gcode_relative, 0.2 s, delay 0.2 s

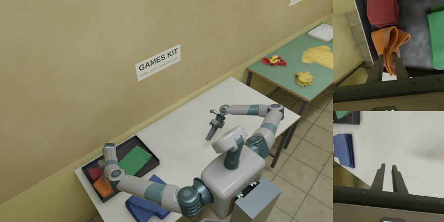R 497 -326 147, -1 59 -81, 2 -81 -59, 20. L 729 443 92, -12 40 -91, 1 -91 -41, 28. Base. Camera -314 588 1625, 59 -40 -70, -61 -79 -6

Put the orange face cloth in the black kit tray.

T2 G91 G1 X-0.7 Y-3.3 Z0.5 A1.0 B-0.9 C-0.5 S27.9
